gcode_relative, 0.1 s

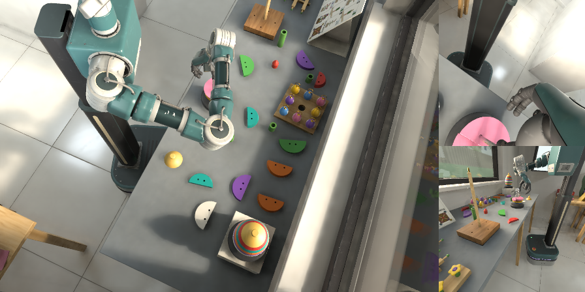R 331 95 950, 24 -9 -97, -91 33 -26, 47, tips 15 16 125, 24 78 125, 6 77 125, -10 40 66, -22 39 59. Base. Camera 384 -652 2061, 1 38 -93, 100 6 4

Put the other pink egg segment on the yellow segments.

G91 G1 X-1.2 Y0.2 Z-3.8 A-0.9 B-3.1 C0.0 S38.4
M100 (ring) -1.0 0.0 -0.8
